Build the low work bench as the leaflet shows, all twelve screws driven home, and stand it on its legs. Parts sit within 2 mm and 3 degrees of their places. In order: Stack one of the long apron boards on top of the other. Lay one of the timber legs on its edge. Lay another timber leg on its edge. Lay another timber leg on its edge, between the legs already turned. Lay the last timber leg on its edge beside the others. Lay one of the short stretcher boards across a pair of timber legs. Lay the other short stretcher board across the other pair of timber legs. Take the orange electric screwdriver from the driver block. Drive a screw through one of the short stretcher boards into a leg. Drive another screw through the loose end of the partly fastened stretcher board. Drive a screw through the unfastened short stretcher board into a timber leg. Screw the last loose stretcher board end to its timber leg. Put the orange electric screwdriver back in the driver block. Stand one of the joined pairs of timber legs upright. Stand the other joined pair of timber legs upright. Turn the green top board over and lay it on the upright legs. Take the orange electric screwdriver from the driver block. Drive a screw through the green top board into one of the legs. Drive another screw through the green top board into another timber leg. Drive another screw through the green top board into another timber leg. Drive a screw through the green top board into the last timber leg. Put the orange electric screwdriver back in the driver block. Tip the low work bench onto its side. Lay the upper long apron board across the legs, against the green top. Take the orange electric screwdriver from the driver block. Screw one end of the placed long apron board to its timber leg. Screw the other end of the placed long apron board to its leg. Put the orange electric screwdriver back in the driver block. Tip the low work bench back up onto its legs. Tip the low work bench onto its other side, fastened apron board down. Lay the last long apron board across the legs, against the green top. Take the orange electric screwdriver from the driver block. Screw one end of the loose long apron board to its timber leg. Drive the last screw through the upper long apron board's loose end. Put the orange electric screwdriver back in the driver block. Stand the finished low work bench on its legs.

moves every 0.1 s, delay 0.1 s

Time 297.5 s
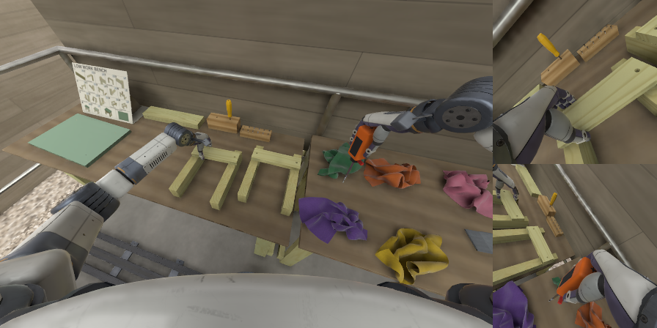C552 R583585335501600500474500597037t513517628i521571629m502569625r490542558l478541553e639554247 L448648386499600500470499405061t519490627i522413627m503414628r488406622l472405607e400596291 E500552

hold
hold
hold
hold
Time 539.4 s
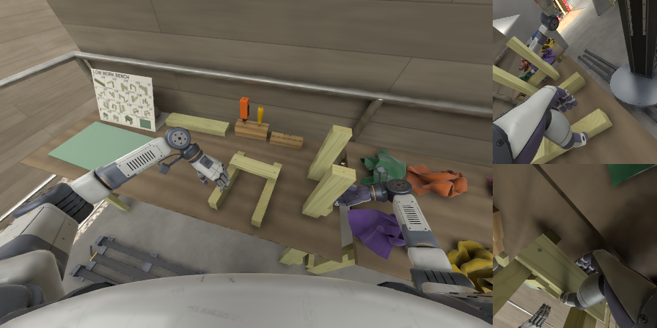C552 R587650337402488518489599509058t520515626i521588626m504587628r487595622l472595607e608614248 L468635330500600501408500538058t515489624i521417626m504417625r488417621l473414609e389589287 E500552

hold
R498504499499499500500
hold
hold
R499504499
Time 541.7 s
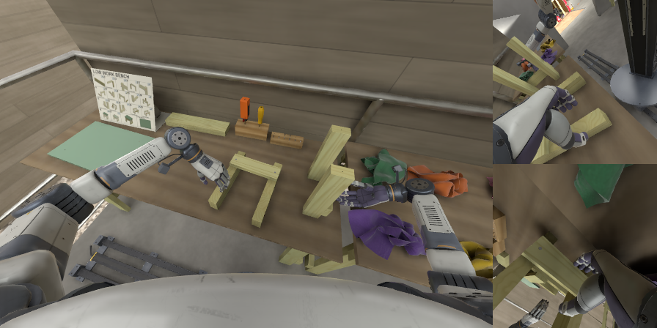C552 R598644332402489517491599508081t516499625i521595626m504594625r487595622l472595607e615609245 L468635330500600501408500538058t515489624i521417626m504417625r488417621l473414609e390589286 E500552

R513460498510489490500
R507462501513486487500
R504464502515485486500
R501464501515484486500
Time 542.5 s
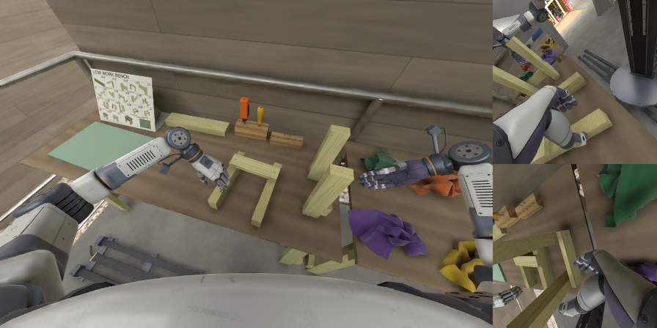C552 R606613329404523483514590542080t516499625i521594625m504595625r487595622l472595607e626594246 L468635330500600501408500538058t515489624i521417626m504417625r488417621l473414609e389589286 E500552

R500464503515484486500e512475505
R500464503516484486500
R499465502515485486500
R497466501515485485500
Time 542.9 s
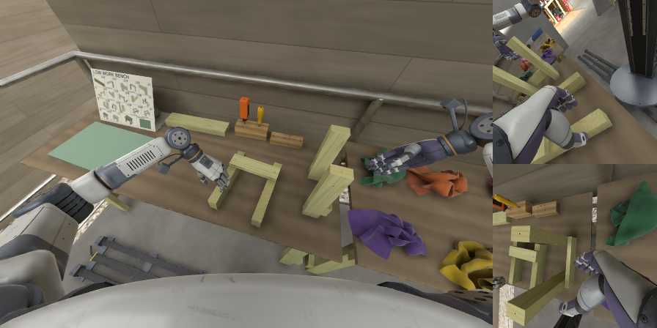C552 R606599330417547471519574564080t516499625i521594625m504595625r487595622l472595607e632583248 L467635330500600501408500538058t515489624i521417626m504417625r488417621l473414609e389589286 E500552

R492468501515484485500e510473500
R486472501515484485500e509474499
R480477501515484486500e505483501
R473480501515484486500
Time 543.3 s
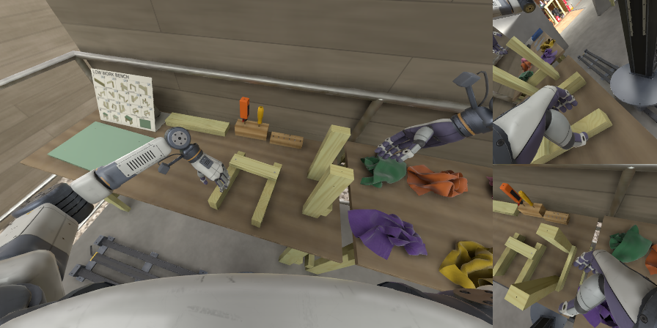C552 R603587330436570467517555582080t516499625i521594625m504595625r487595622l472595607e635573249 L468635330500600501408500538058t515489624i521417626m504417625r488417621l473414609e389589286 E500552

R469482500515484486500
R467482499516485486500 L500500500
R466483498516485486500
R465484499515485485500
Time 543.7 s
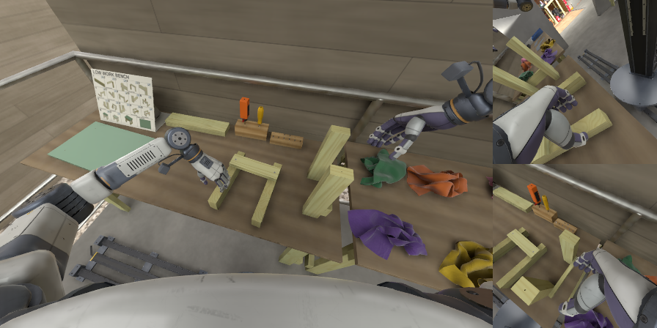C552 R592580330459587472506533594080t516499625i521594625m504595625r487595622l472595607e636571251 L468636330500600501408500538058t515489624i521417626m504417625r488417621l473414609e389589286 E500552

R466485499515484485500
R467485499515484486500
R469486497514485487500
R473487496512487488500
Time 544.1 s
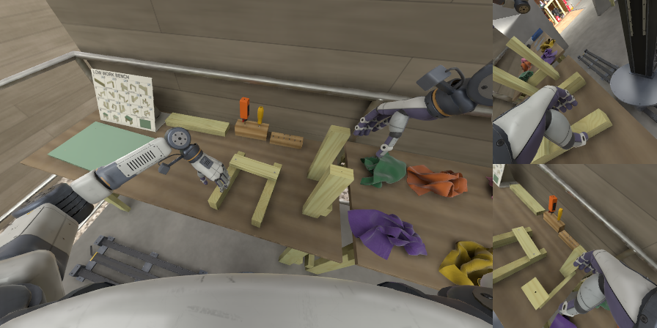C552 R580574329484598486489512599080t516499625i521594625m504595625r487595622l472595607e634570258 L468635330500600501408500538058t515489624i521417626m504417625r488417621l473414609e389589286 E500552

R479490496510490491500
R485493498507493494500
R492497500504496496500
R497499501
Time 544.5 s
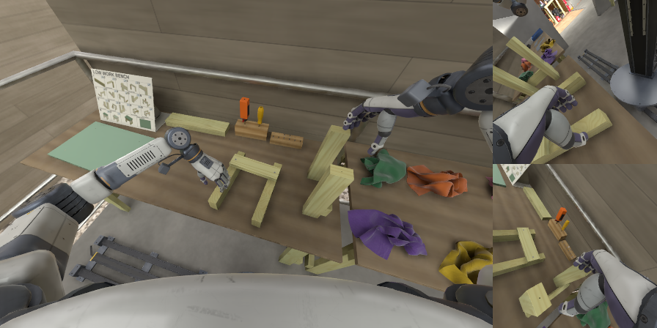C552 R572570328498600498477501597080t516499625i521594625m504595625r487595622l472595607e632571265 L468635330500600501408500538058t515489624i521417626m504417625r488417621l473414609e389589286 E500552

R499500500500499500500
hold
hold
hold
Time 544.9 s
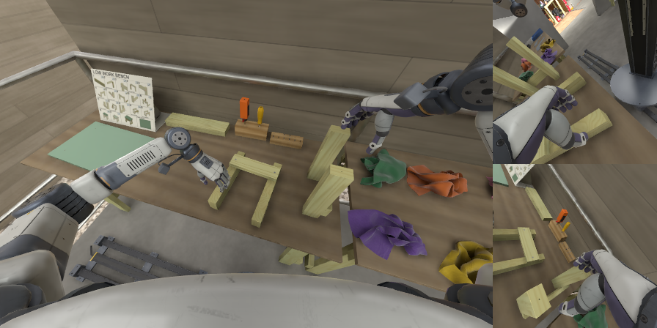C552 R570570329501600500474500596080t516499625i521594625m504595625r487595622l472595607e631571266 L468635330500600501408500538058t515489624i521417626m504417625r488417621l473414609e389589286 E500552

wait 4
B500500497
R501501501 B500500488
B500501476
R501500500 B500501462
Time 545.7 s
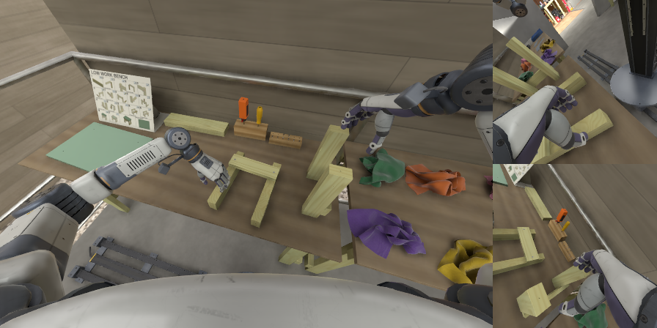C552 R570570329501600500474500597080t516499625i521594625m504595625r487595622l472595607e632571266 L468635330500600501407500538058t515489624i521417626m504417625r488417621l473414609e389589286 E500552

B501501451
B501502441
B500502433
B500502427
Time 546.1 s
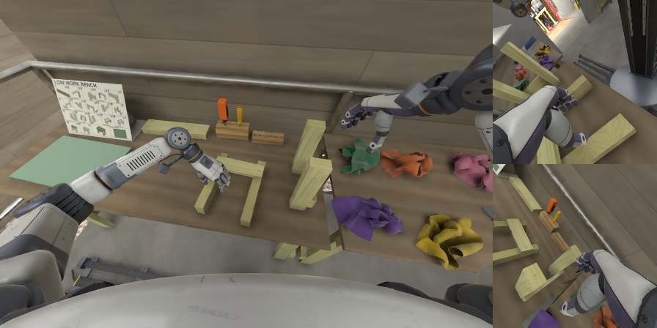C552 R570570329501600500474500597080t516499625i521594625m504595625r487595622l472595607e631571265 L468635330500600501408500538058t515489624i521417626m504417625r488417621l473414609e389589286 E500552

B500502423
B500502424
B500502424
B500502427
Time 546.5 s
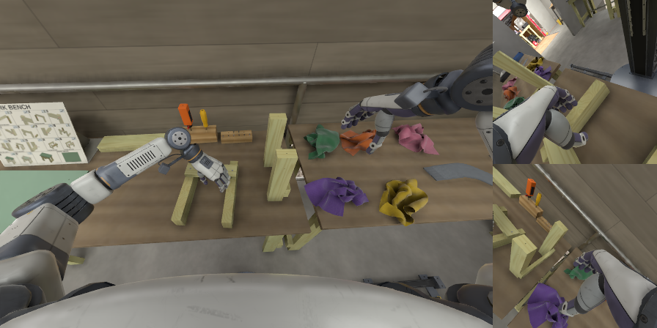C552 R570570329500600501474500597080t516499625i521594625m504595625r487595622l472595607e633571262 L468635330500600501408500538058t515489624i521417626m504417625r488417621l473414609e391589290 E500552

B500502434
B500502442
B499502452
B499501463
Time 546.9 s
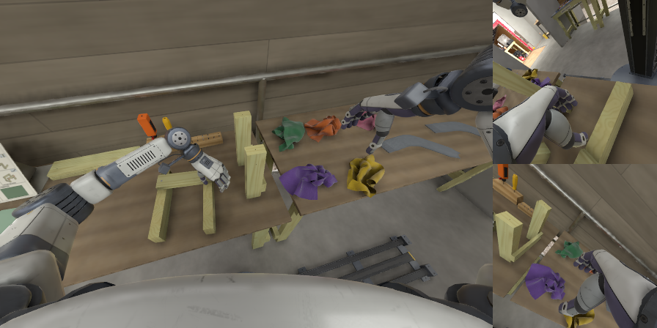C552 R570570329500600501474500597080t516499625i521594625m504595625r487595622l472595607e631571265 L467635330500600501408500538058t515489624i521417626m504417625r488417621l473414609e389589286 E500552

B500500475
B500500488
hold
hold
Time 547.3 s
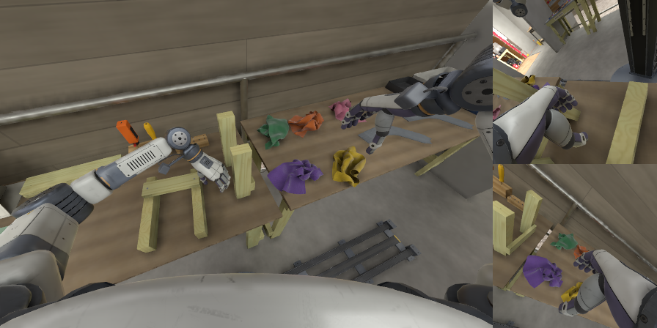C552 R570570329500600500474500597080t516499625i521594625m504595625r487595622l472595607e631571266 L467635330500600501408500538058t515489624i521417626m504417625r488417621l473414609e389589286 E500552

hold
hold
hold
L499500501500497500500t500510500i500491500m500490500r500490500l500495499
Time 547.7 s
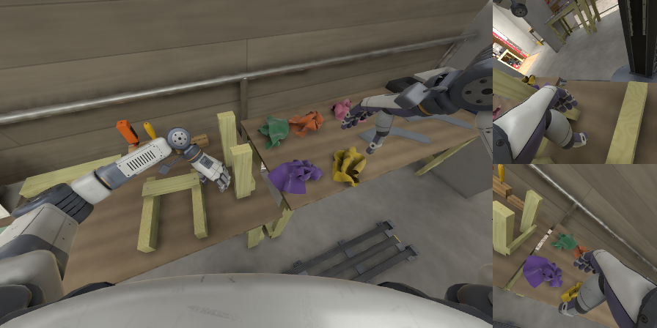C552 R570570329501600500474500597080t516499625i521594625m504595625r487595622l472595607e631571266 L468635330500600501408500538058t515489624i521417626m504417625r488417621l473414609e389589286 E500552

L496499501500494500500t500511500i500489500m500489500r500488500l500493498
L491499501500488500500r500491500
L486499502500483500500l500496499
L483499502500478500500l500499500
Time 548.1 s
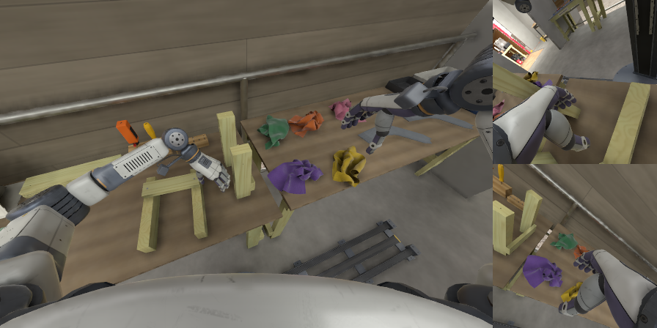C552 R570570329501600500474500597080t516499625i521594625m504595625r487595622l472595607e631571266 L466635331500600501405500530078t515499624i521406626m504407625r488406621l473408608e387589284 E500552

L482498503500476500500l500498500
L481498503500474500500
L480499504500474500500
L480499505500474500500
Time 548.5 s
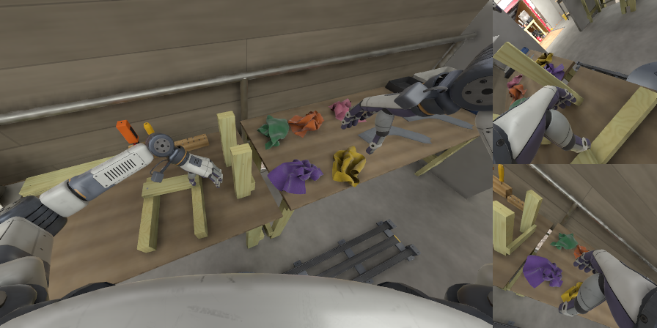C552 R570570329500600500474500597080t516499625i521594625m504595625r487595622l472595607e631571266 L459635332499600501400500498080t515500624i521406626m504406625r488405621l473406607e379587276 E500552

L480499506500474500500
L481498506501473500500
L481498504501474500500
L482498503500474500500
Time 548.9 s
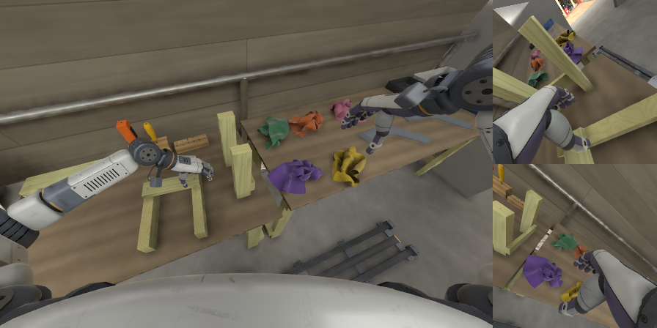C552 R570570329500600500474500597080t516499625i521594625m504595625r487595622l472595607e631571266 L451634334499600501408500461080t515501624i521406626m504406625r488405621l473406608e372583267 E500552

L482498504500474500500
L481498504500474500500
L480498504500474500500
L481499503500473500500
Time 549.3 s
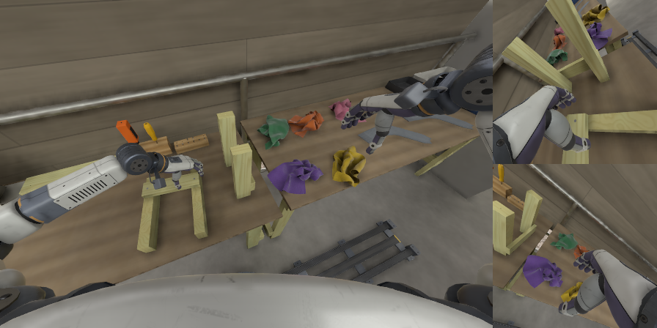C552 R570570329500600500474500597080t516499625i521594625m504595625r487595622l472595607e631571266 L443633336499600501428500431080t515501624i521406626m504406625r488405621l473406608e368580260 E500552

L481499504500473500500
L481499504500474500500
L481497504500474500500
L481498504500473500500e499499497
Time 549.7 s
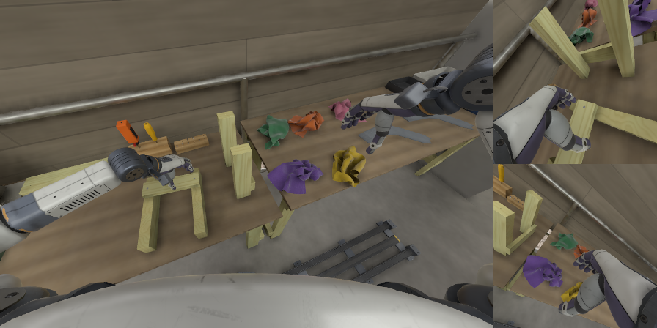C552 R570570329501600500474500597080t516499625i521594625m504595625r487595622l472595607e631571266 L435632337499600500458500409080t515501624i521406626m504406625r488405621l473406608e366579256 E500552

L481497505500473500500
L480498504500474501500
L480498504499475501500
L482499503500477500500
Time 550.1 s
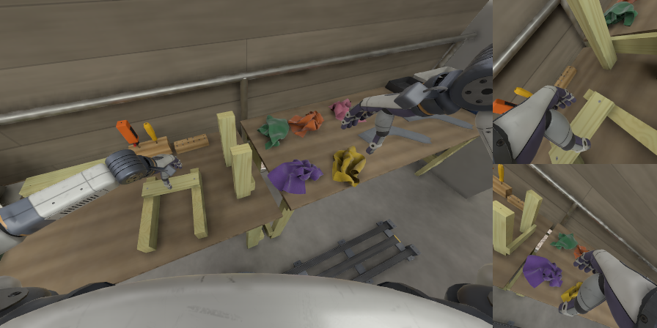C552 R570570329501600500474500597080t516499625i521594625m504595625r487595622l472595607e631571266 L427631339499600500494500400080t515501624i521406626m504406625r488405621l473406608e366579255 E500552

L485499503500480500500
L489500502500485500500
L493500502500490500500
L497500501500495501500
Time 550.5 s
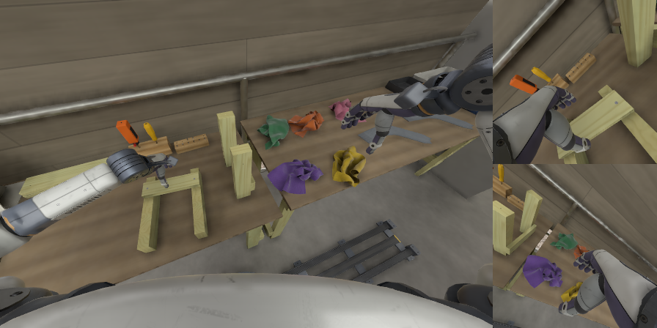C552 R570570329501600500474500597080t516499625i521594625m504595625r487595622l472595607e631571266 L421631340499600499520500402080t515501624i521406626m504406625r488405621l473406608e367581255 E500552

L499500500
hold
hold
L499505499
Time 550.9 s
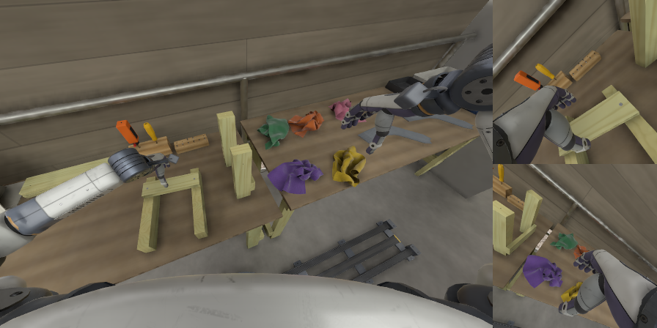C552 R570570329501600500474500597080t516499625i521594625m504595625r487595622l472595607e631571266 L420631340499600499527500404080t515501624i521406626m504406625r488405621l473406608e367582256 E500552

L499511498
L499520498500499500500
L500525499
L500526500
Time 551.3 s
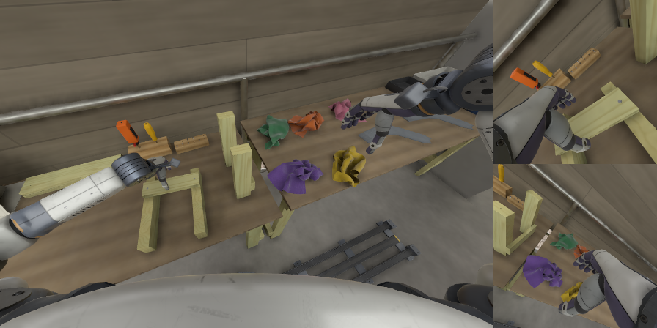C552 R570570329501600500474500597080t516499625i521594625m504595625r487595622l472595607e631571266 L419637340499600499528500404080t515501624i521406626m504406625r488405621l473406608e368583255 E500552

L500524499
L500521499
L500518499
L501513500
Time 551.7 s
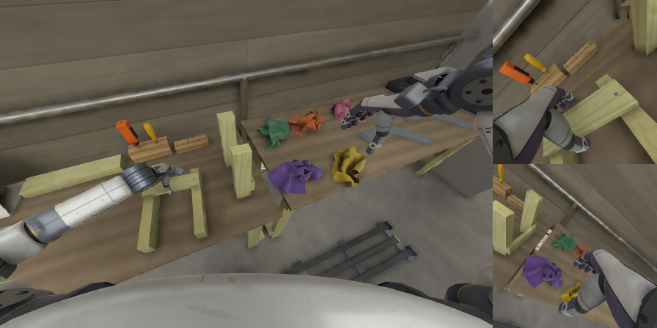C552 R570570329501600500474500597080t516499625i521594625m504595625r487595622l472595607e631571266 L419646340499600499528500404080t515501624i521406626m504406625r488405621l473406608e369587254 E500552

L501509500
L500505500
hold
L500500500
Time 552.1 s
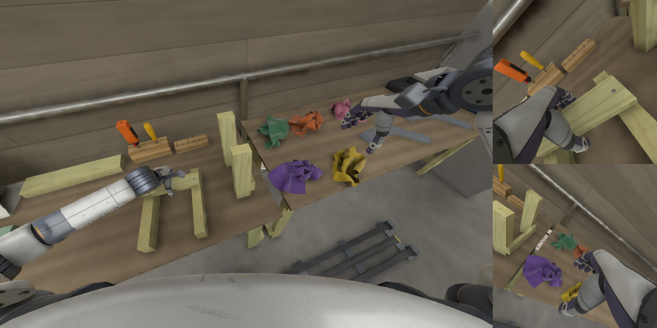C552 R570570329501600500474500597080t516499625i521594625m504595625r487595622l472595607e631571266 L419649340499600499528500404080t515501624i521406626m504406625r488405621l473406608e370589254 E500552

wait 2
Lt502484500i500514500m500515500
Lt504469500i501521500m500515501
Lt504461498i502522499m500519498
Lt506454488i500505499m500505499
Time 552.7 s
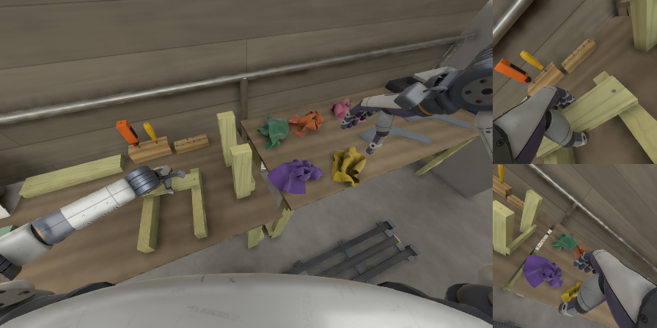C552 R570570329501600500474500597080t516499625i521594625m504595625r487595622l472595607e631571266 L419649340499600499528500404059t517489625i521415626m504415626r488405621l473406608e370589254 E500552

Lt505452486i499517500m500517499
Lt505454485i500517500m500519498
Lt504460487i501527498m501525498
hold
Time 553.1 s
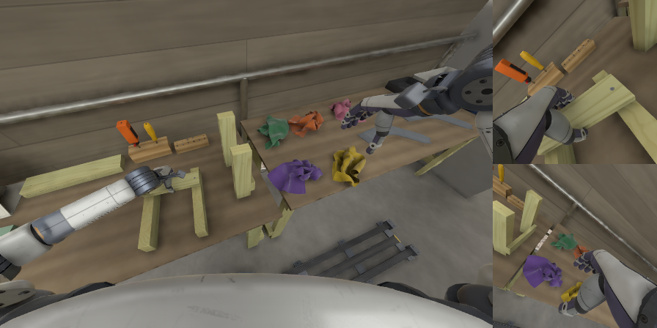C552 R570570329501600500474500597080t516499625i521594625m504595625r487595622l472595607e631571266 L419649340498600499527500404058t518483626i522411626m503411627r488405621l473406607e370589254 E500552

Li500525497m500523497
Lt503458486
Lt503457486
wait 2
L501500500498499499500
L500498500496499498500
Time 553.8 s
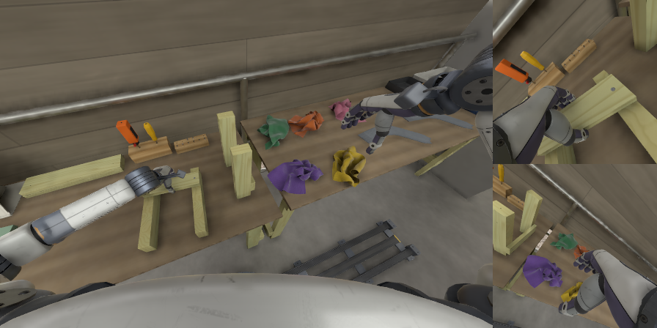C552 R570570329501600500474500597080t516499625i521594625m504595625r487595622l472595607e631571266 L419649340498600500527500404057t518485626i523412626m504412628r488405621l473406607e370589254 E500552

L500496501494499498500
L499493502492499498500
L499490502490498497500
L499488502489497496500
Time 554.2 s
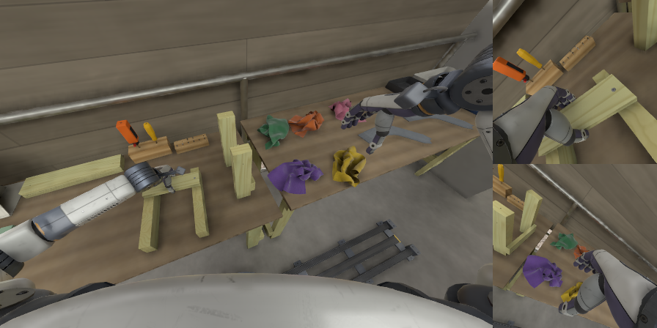C552 R570570329501600500474500597080t516499625i521594625m504595625r487595622l472595607e631571265 L419648339500600493528494404058t519485626i523413626m504412628r488405621l473406607e371589255 E500552

L499488502489496495500
L498486502489494495500e503495514
L498487502488494496500e503496515
L499489502488494496500
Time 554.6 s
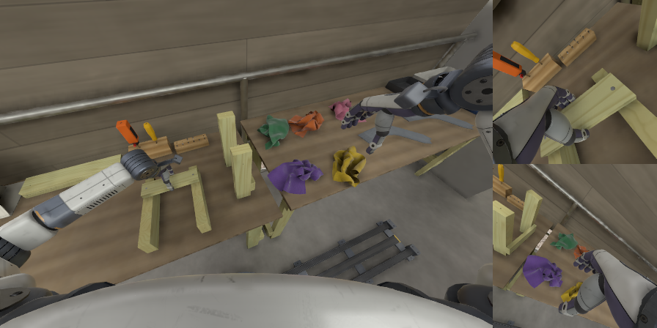C552 R570570329501600500474500597080t516499625i521594625m504595625r487595622l472595607e631571265 L419645340506598480533479408058t520485626i523413626m504413628r488405621l473406607e372588259 E500552

L499491501490494496500
L498491501491495497500
L499492500493496498500
L500494499494498498500
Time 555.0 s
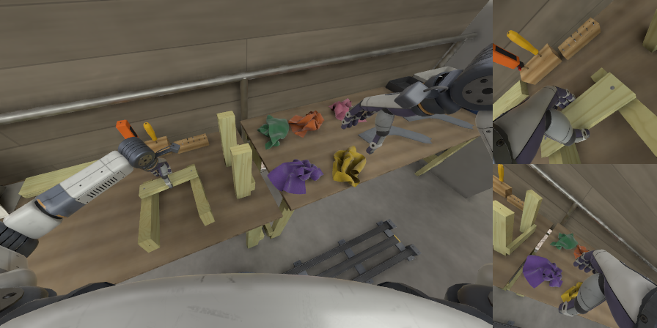C552 R570570329501600500474500597080t516499625i521594625m504595625r487595622l472595607e631571265 L418642340512595470538468413057t520485626i523412626m503413628r488405621l473406607e373587264 E500552

L500496499496499498500
hold
hold
L500497500498500499500
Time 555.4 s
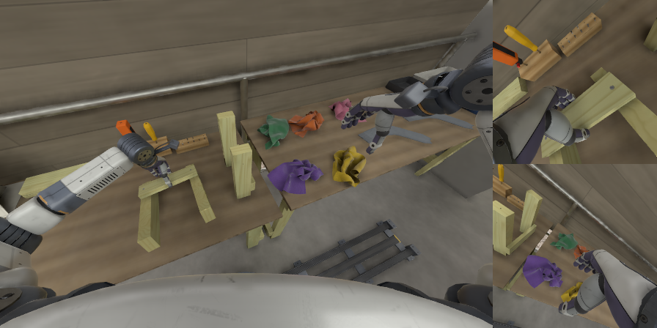C552 R570570329501600500474500597080t516499625i521594625m504595625r487595622l472595607e631571265 L418641340514593466540463416057t521485626i523412626m503413628r488405621l473406607e374587265 E500552

hold
L500497500497499498500
L499497499496498498500
L498497499495496497500
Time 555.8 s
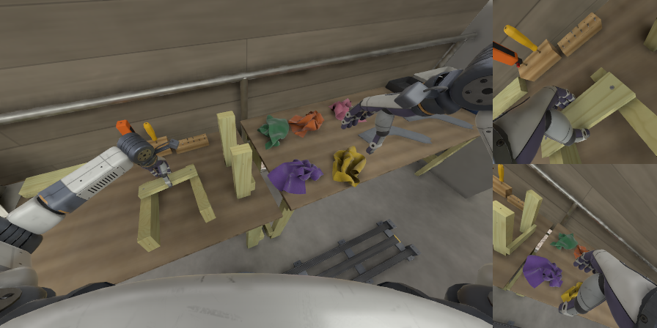C552 R570570329501600500474500597080t516499625i521594625m504595625r487595622l472595607e631571265 L418641340515592465540462417057t520485626i523412626m503413628r488405621l473406607e374587265 E500552

L496496500493493495500
L495495500490489493500
L493494499488486492500
L492495498487485491500
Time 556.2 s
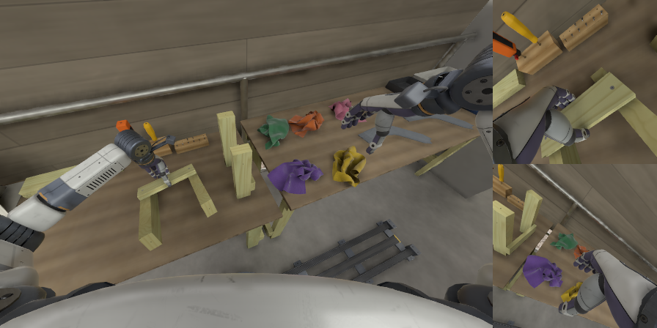C552 R570570329501600500474500597080t516499625i521594625m504595625r487595622l472595607e631571265 L417640339521590461544456422057t520485626i523412626m503412628r488405621l473406607e374587266 E500552

L491495498486484490500
L490495498486484489500
L489496498488483489500
L489497497489483488500
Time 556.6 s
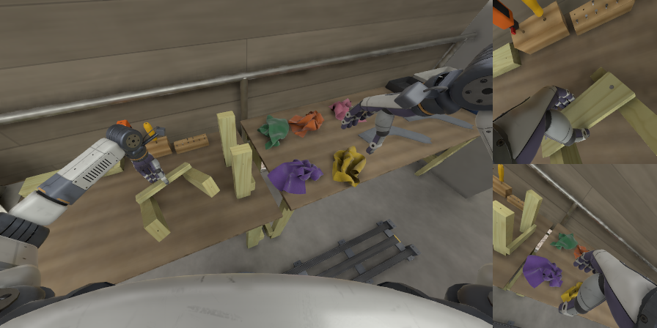C552 R570570329501600500474500597080t516499625i521594625m504595625r487595622l472595607e631571265 L414639338543577453553436444057t521484626i523412626m503412628r488405621l473406607e375588268 E500552

L488499496490483488500
L488500495491483487500
L488501494492483487500
L489500494492482486500
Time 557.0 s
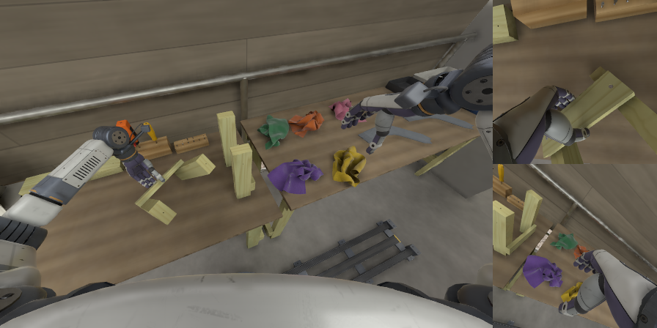C552 R570570329501600500474500597080t516499625i521594625m504595625r487595622l472595607e631571265 L411639337565563458553422466057t521484626i523411626m503412628r488405621l473406607e375588266 E500552

L488500495493482486500
L489501495494483486500
L489503494496483486500
L489504494497482486500
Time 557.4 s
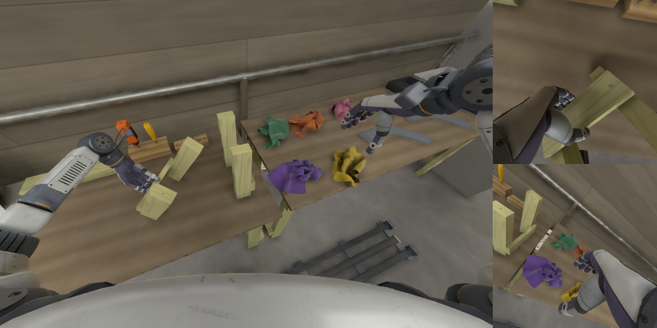C552 R570570329501600500474500597080t516499625i521594625m504595625r487595622l472595607e632571265 L407639335584547471545412486057t521484626i523411626m503412628r488405621l473406607e373589261 E500552

L489504493498482486500
L490503493498482485500e494499478
L490504493499482485500
L490505493499482485500
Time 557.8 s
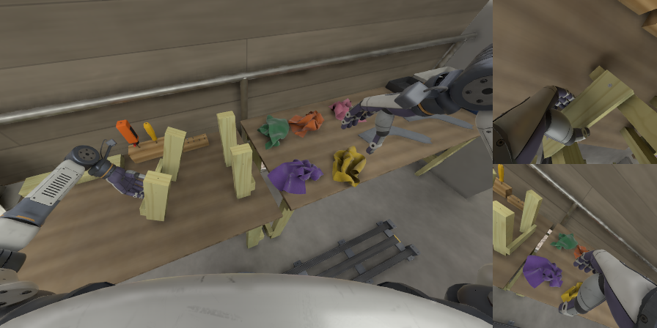C552 R570570329501600500474500597080t516499625i521594625m504595625r487595622l472595607e632571265 L404641334594532490532405497057t522483626i523411626m503412628r488405621l473406607e371590253 E500552

L491507493500482485500
L491507492501483486500
L492506493502485487500
L494504495503487488500
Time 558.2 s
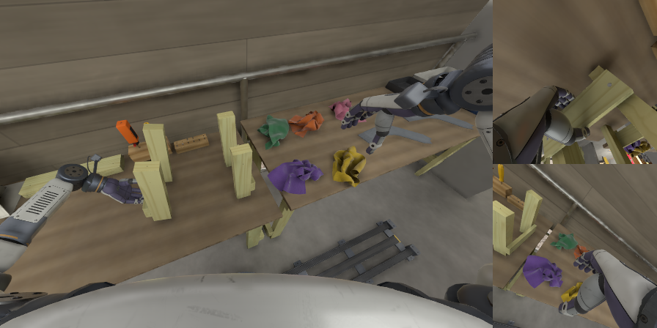C552 R570570329501600500474500597080t516499625i521594625m504595625r487595622l472595607e632571265 L400643332598514514514401504057t522483626i523410626m503411628r488405621l473406607e370591244 E500552

L496502497503490491500
L497501497502494494500
L498499498
hold
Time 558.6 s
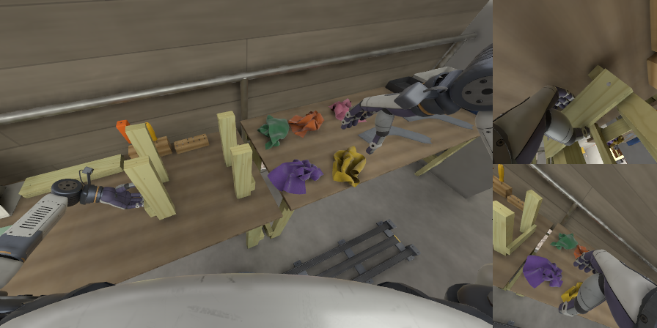C552 R570570329501600500474500597080t516499625i521594625m504595625r487595622l472595607e632571265 L397645331595500531499400502057t522483626i523410626m503411628r488405621l473406607e371594238 E500552

L501498500501500499500
L501498500
hold
hold
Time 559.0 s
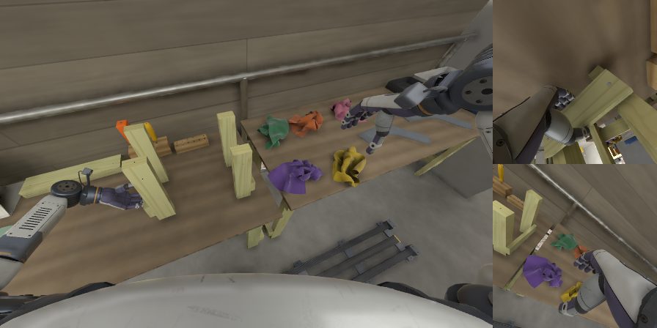C552 R570570329501600500474500597080t516499625i521594625m504595625r487595622l472595607e632571265 L397645331595499532499400502057t522483626i523410626m503411628r488405621l473406607e371594238 E500552

hold
L501498499502500499500
hold
L502497499
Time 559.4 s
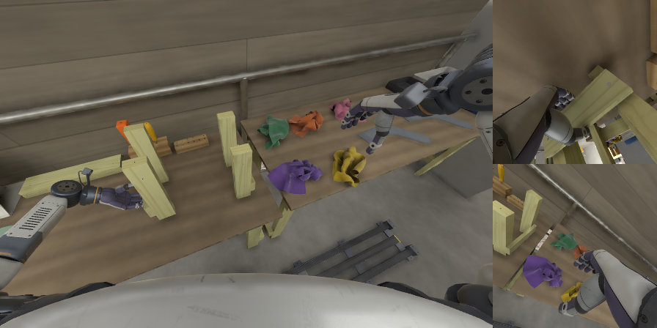C552 R570570329501600500474500597080t516499625i521594625m504595625r487595622l472595607e632571265 L396645331595499532499400502057t522483626i523410626m503411628r488405621l473406607e371594237 E500552

hold
hold
hold
L500499500501501499500
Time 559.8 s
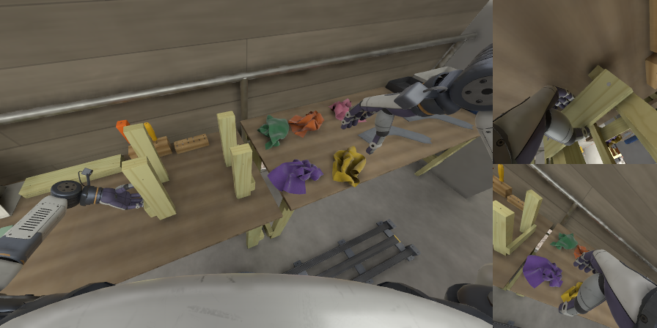C552 R570570329501600500474500597080t516499625i521594625m504595625r487595622l472595607e632571265 L397645331595499532499400501057t522483626i523410626m503411628r488405621l473406607e371594237 E500552

L500500499502502499500
L500501499503503498500
L500501498504504497500
L500501498505504497500
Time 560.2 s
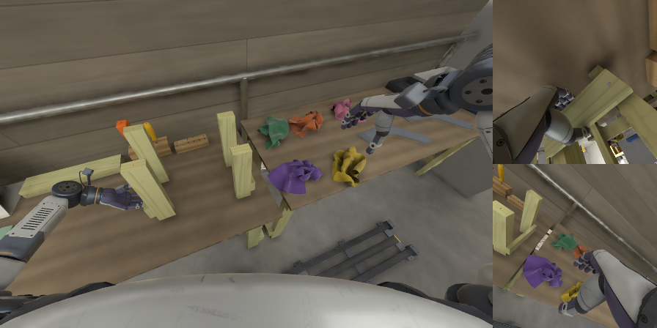C552 R570570329501600500474500597080t516499625i521594625m504595625r487595622l472595607e632571265 L397646330596498529498400499057t522483626i523410626m503411628r488405621l473406607e372595238 E500552

L500501498504504498500
L500501498504504498500
L501501497504504498500
L500501497503503498500
